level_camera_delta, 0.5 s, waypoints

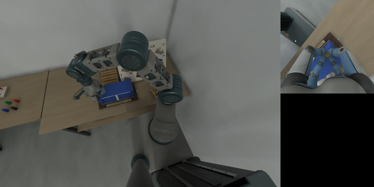R -281 623 316, 0 100 -1, -25 1 97, 9, tips 0 -15 156, 14 0 157, 0 14 157, -15 0 157. Base. Head -17 62. Camera 785, 0 88 47, 100 0 0

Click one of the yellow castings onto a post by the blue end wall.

R490510506500498501491t500520487i467500476m500466475r534500476 B500500500
